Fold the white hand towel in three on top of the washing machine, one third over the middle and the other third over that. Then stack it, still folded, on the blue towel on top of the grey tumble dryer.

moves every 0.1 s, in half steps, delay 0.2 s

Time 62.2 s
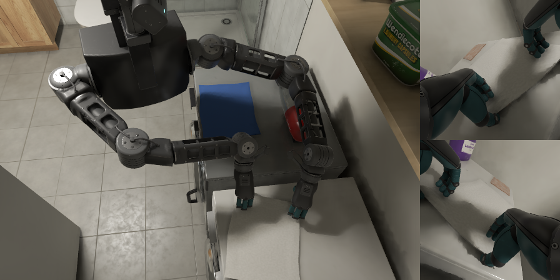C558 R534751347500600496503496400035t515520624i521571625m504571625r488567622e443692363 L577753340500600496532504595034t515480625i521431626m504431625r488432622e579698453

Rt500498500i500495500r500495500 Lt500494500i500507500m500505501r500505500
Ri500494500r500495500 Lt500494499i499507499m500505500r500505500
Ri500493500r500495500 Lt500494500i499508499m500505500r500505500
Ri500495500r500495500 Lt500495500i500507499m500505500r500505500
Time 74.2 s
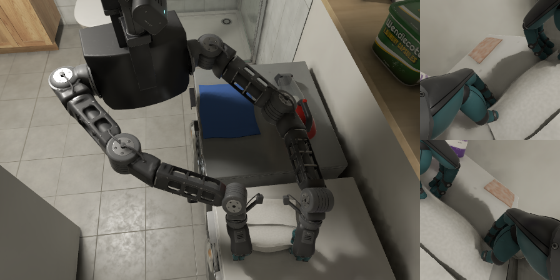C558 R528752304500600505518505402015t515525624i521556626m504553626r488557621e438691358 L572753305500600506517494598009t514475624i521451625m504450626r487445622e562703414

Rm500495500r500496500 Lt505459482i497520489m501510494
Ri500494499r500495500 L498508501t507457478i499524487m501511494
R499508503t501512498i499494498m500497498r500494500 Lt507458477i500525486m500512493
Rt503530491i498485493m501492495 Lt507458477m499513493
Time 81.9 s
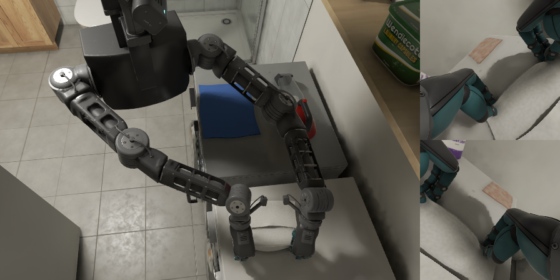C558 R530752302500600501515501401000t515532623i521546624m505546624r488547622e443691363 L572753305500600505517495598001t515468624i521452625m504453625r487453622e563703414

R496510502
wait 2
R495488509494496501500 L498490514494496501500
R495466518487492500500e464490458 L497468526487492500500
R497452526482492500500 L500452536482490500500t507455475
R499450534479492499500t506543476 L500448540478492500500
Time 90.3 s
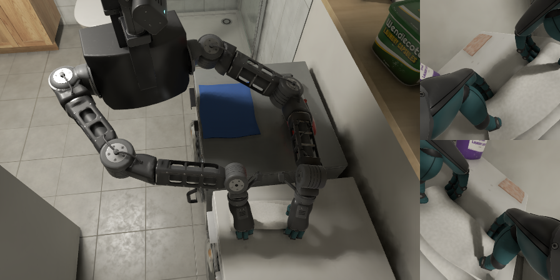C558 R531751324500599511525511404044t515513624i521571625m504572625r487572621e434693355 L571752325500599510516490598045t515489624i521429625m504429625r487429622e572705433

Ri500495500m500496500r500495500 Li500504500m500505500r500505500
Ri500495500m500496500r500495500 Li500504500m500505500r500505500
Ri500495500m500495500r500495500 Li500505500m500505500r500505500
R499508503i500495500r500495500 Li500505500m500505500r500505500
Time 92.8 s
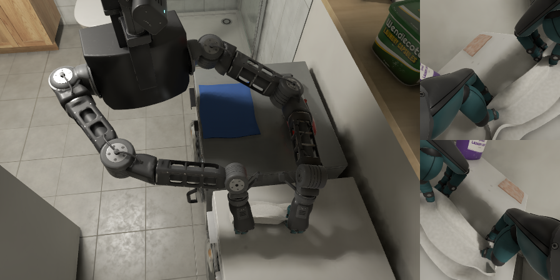C558 R531751323500599510525510404003t516528623i521546624m504547625r487547622e434693355 L571752325500599510516490598005t515475624i521457623m504454625r487452623e572705433

R496462497493484499500m501487492 L494464521494484501500
R491446491491478500500 L491448522490478498500t505454478
R485440487491474500500 L480442523490474498500
R472446485495472498500i496475485 L463446525494472501500
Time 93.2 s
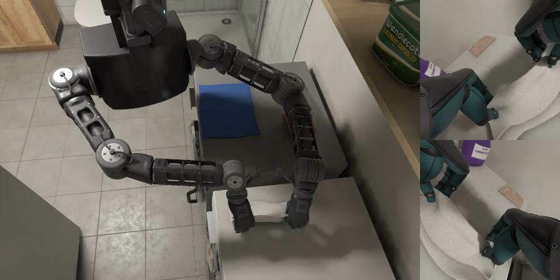C558 R530744322499600505535505407002t517529623i521546624m504546625r487547622e430689351 L569745328499600506506494600004t515474624i521456623m504454625r487452622e575703439

R460452482497470499500 L449452523498470501500
R451458477498468501500 L436456520497468499500
R449460478500468500500 L432460520497468499500
R448462481499468498500 L432462520500468500500
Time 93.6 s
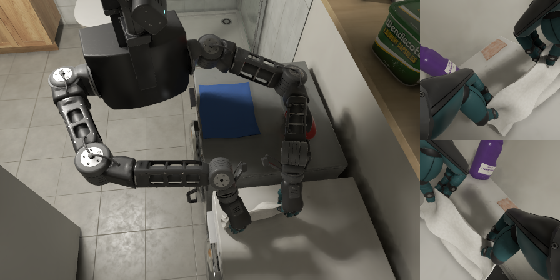C558 R522733318499600501555502417001t517530623i521547624m504545625r487547622e417684344 L559734333499600501483499599004t515474624i521456624m504454625r487452622e577700443

R454464483497472499500 L436464516500472500500
R463472484500478500500 L448472512500478500500
R478482491500484500500 L465482510500484500500
R489492496500492500500 L485492505
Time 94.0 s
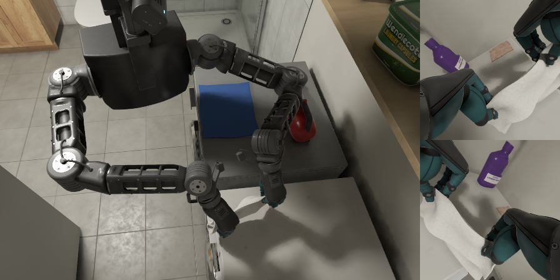C558 R512725315499600500571500430001t518530623i521547625m504545625r487547622e404682339 L545726336500600500463500593004t514474624i521456624m504454625r487452622e576700439

L496498500
hold
hold
hold
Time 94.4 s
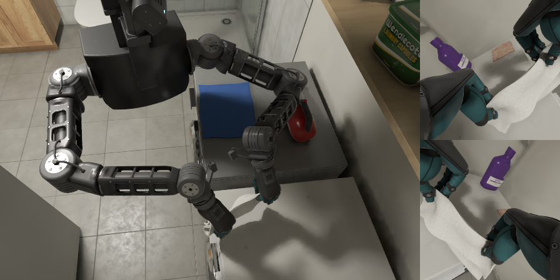C558 R511724314500600500574500432001t518530623i521547625m504545625r487547622e402681338 L543725337500600500460500592004t514474624i521456624m504454625r487451623e576700438

hold
hold
hold
hold
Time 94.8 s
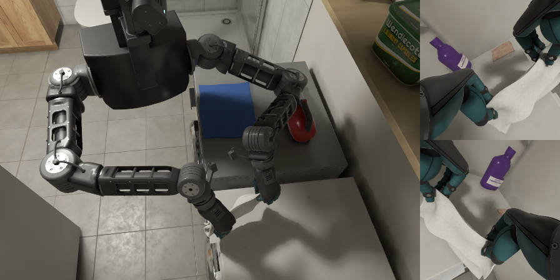C558 R511724314499600500574500432001t518530623i521547625m504545625r487547622e402681338 L543725337500600500460500592004t514474624i521456624m504454625r487451623e576700438

R501500497
B500498504
R500500500 B499494512
B498490522
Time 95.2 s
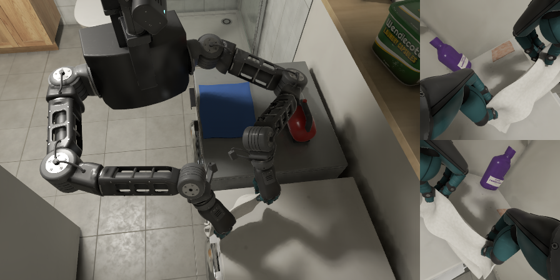C558 R511724314500600500574500433001t518530623i521547625m504545625r487547622e402681338 L544725337500600500460500592004t514474624i521456624m504454625r487451623e575700438

L498502501 B496486532
B495482541
B493477548
B491474555
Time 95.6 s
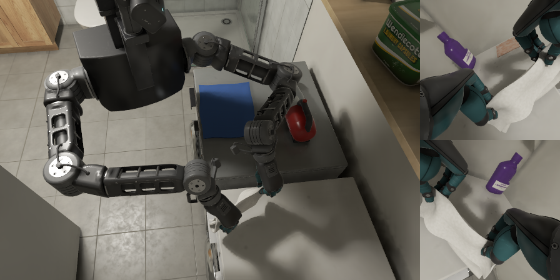C558 R517724321499600500580500440001t518530623i521547625m504545625r487547622e407681335 L548725347500600500452500588004t513474624i521456624m504454625r487451623e570700450

B489471562
B486469569
B483467573
B480465576
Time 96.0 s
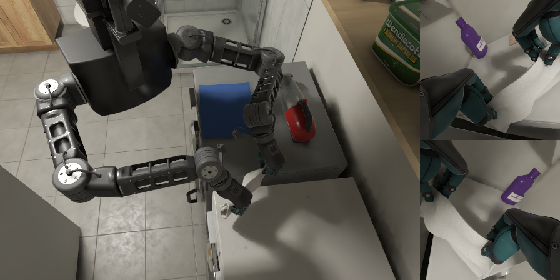C558 R526724337499600500589500455001t519530623i521547625m504544625r487547622e415681331 L551725368500600500436500577004t513474624i521456624m504454625r487451623e554700474

B478465579
B475466581
B472468581
B471470580
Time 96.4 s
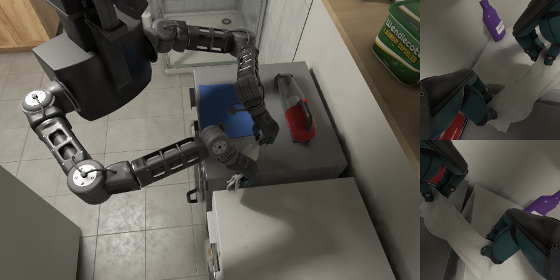C558 R531724363499600500598501478000t520530623i521547625m504544624r487547622e425681331 L548725399500600500420500560004t512473623i521456624m504453625r487451623e526700503

B471472577
B471475574
B471479570
B472483565
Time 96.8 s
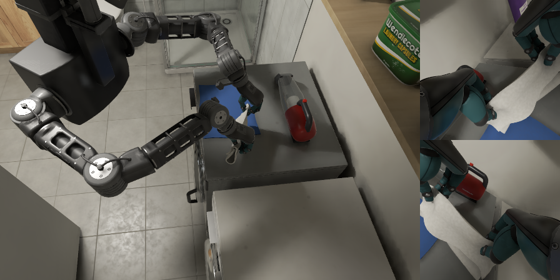C558 R529724394499600499600501501000t520530623i521548625m504544624r487547622e433681337 L537725433500600500408500539004t511473623i521456624m504453625r487451623e490700529

B475486558
B478488551
B481491543
B484494535
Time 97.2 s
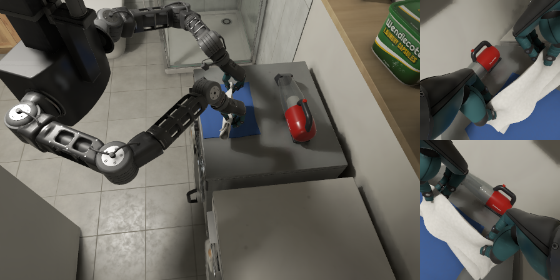C558 R522724420500600499598501519000t521530623i521548625m504543624r487547622e438681347 L523725460500600500402500522004t511473623i521456623m504453625r487450623e460700545

B489496526
B493497517
hold
hold
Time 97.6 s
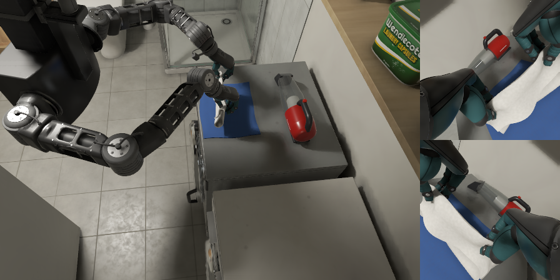C558 R518724432500600499596500528000t521531623i521548625m504543624r487547622e440681352 L515725472500600500401500514004t510473623i521456623m504453625r487450623e445700552

Lr502509495
hold
Lr502508496
hold
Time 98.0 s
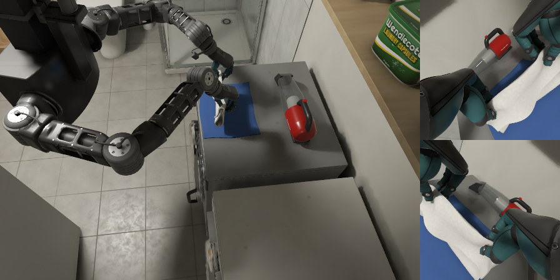C558 R518724432500600500596500528000t521531623i521548625m504543624r487547622e440681352 L515725472500600500401500514004t511473623i521455624m504453625r487453622e445700552

hold
hold
hold
R499526503501498493500 L499526503501498493500
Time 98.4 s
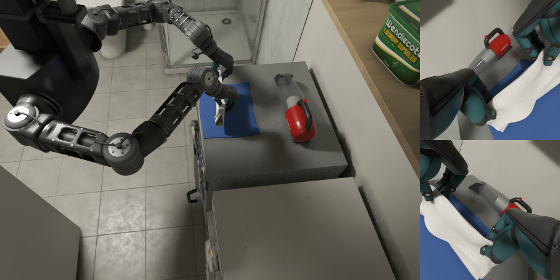C558 R518724432500600500596500528000t521531623i521548625m504543624r487547622e440681352 L515725472500600500401500514004t511473623i521455624m504453625r488453622e445700552

R499554507501498488500 L498552505501498488500
R502564508502498490500 L499562507501498488500
R512554507501498493500 L510556506
R526544503500500504500 L524544504500500504500
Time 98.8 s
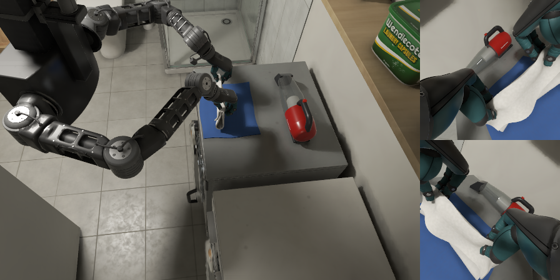C558 R518733433506600500596494529000t521531623i521548625m504543624r487547622e440686351 L515734473506600501401506512004t511473623i521455624m504453625r488453622e442703554

R535534503498500514500 L533534504498500514500
R540528505498500519500 L540528505498498519500
R538526506498500519500 L539526503499500521500
R538526504498500519500 L535526503498500519500
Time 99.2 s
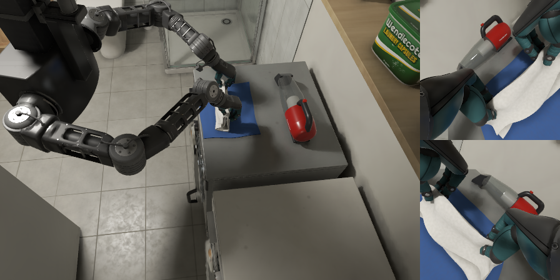C558 R524741434497600499596503529000t521531623i521548625m504543624r487547622e442689359 L521743474498600500401498512004t511473623i521455624m504453625r488453622e444706551

R532522502499500516500 L530524503499500516500
R517514503500500509500 L519514502498500510500
hold
hold
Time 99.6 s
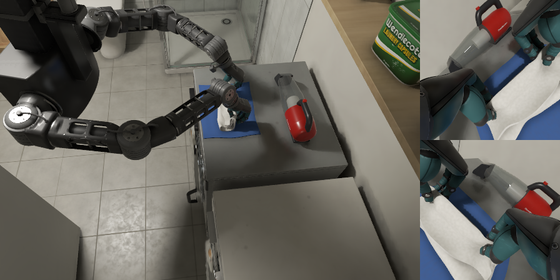C558 R530746435486599499595514529000t521531623i521548625m504543624r487547622e443691371 L527747474486599499402486512004t511473623i521456624m504454625r488453622e448707545

hold
R503500496t500540480i496475485m501491494 L502500504t509456480i497522487r501505497
R505498496t498528489i498489494m500504499r499511502 L503500505t507468489i499507496m500499498r499494501
R505498496t495497501i500519503m499531504r498526503 L503498505t505499501i501475505m499474503r498471503
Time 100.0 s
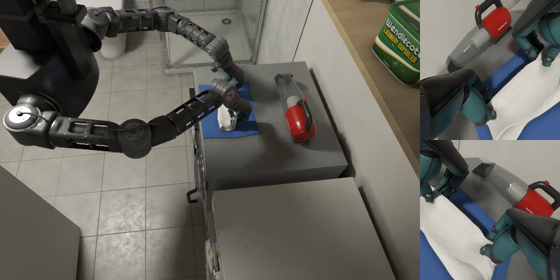C558 R530746435486599499595514529000t521531623i521548625m504543624r487547622e443691371 L527747475486599499402486512004t511474623i521455624m504454625r488453622e448707545

R502498495t494472502i501537502m500545502r498536501 L503498505t504523501i501457502m500457501r498463501
R504498494t495466501i502538499m500539500r500531498 L503498505t503532501i499463500m500464499r500469499
R504498494i501527497m500520498r502518497 L503498505t501526500i499474497r502485498
R504498494t499491499i500511498m500507499r502510498 L502498508t500509499i500490498m500493499r502490498
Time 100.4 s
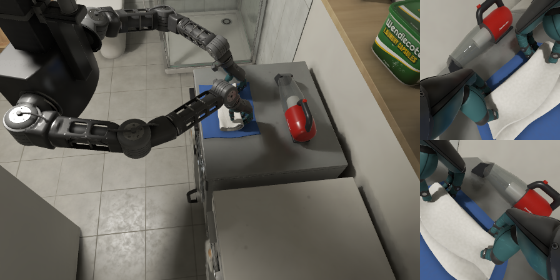C558 R531746433486599499595514529058t516510626i521582627m504585626r485583624e443691371 L527747476486599499402486512059t515490625i521418627m504415626r485418623e448707546

R503498492i500502500 L502498508
R503498492t500501500 L502500508t500499500
R504496494 L504496507502500499500
R502478495500500496500 L501478506502500495500
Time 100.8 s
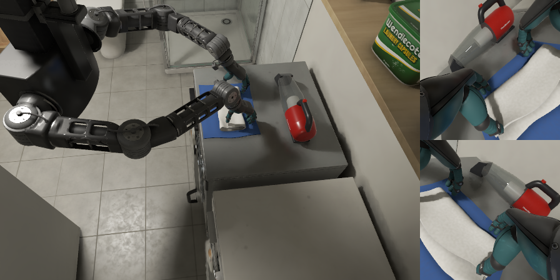C558 R532745432486599499595514529075t515501624i521592626m504591625r487592622e443690370 L528747477486599499402486512076t515499624i521408625m504408625r487408622e447706547

R499460494500500491500 L498458505501500493500e497480512
R496448493500500491500 L494446505500500491500
R492442493500500491500 L489442505502500490500
R481434494500500491500 L479434503502500490500
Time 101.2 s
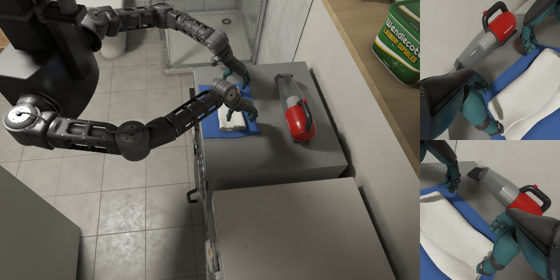C558 R532738430491600499595509529074t515502624i521592626m504591625r487592622e443687366 L528739479491600499401491512076t515498624i521408625m504408625r487408622e447703549

R470428493501500493500 L470428502501500493500
R464428495501500493500 L464428500501500493500
R467434496501500493500 L465434497501500493500
R474448497 L471448496
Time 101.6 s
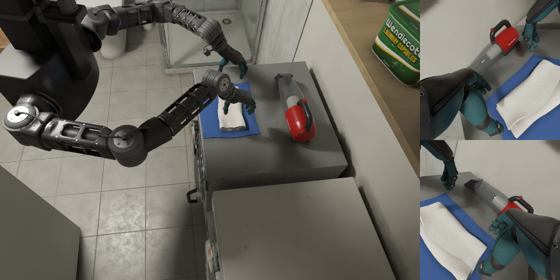C558 R527723429498600499596502529074t515502624i521592626m504592625r487592622e441680357 L522724479498600500401498512076t515498624i521408625m504408625r487408622e445699552

R481462498501498497500 L481462498499500498500
R489482501 L491482500
hold
R500500500 L500500500
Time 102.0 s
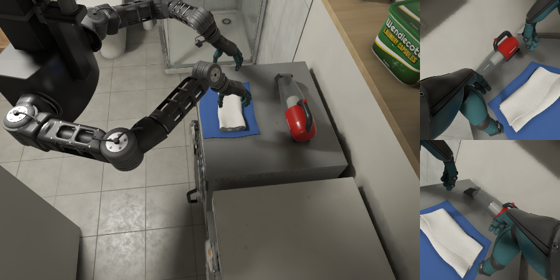C558 R522714429501600500596499530075t515502624i521592626m504592625r487592622e440676352 L518715479501600500401501512076t515498624i521408625m504408625r487408622e444696554

hold
hold
hold
hold
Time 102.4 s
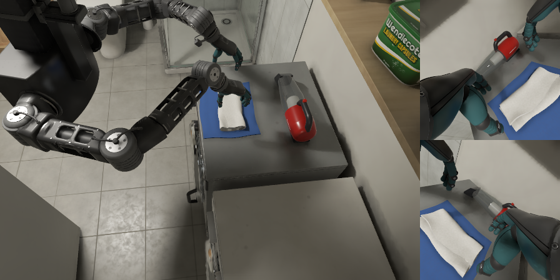C558 R522714429501600500595499530075t515502624i521592626m504592625r487592622e440676352 L518715479500600500401500512076t515498624i521408625m504408625r487408622e444696554

hold
hold
hold
hold
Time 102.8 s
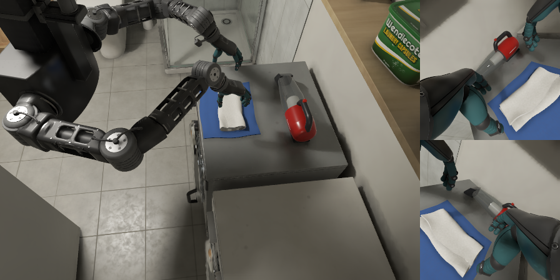C558 R522714429501600500595499530075t515502624i521592626m504592625r487592622e440676352 L518715479500600500401500512076t515498624i521408625m504408625r487408622e444696554

done
